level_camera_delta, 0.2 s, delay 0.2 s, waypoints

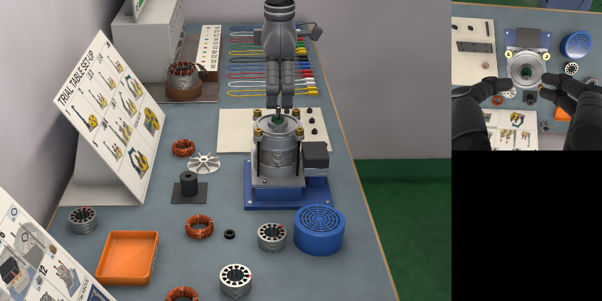R 95 503 1007, 0 100 0, -3 0 -100, 48, tips 0 -36 158, 15 35 160, -15 34 160. Base. Camera 727, -2 53 85, 100 3 0

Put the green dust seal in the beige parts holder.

R501510500500500499485t500510500i500490500m500490500 B500500500
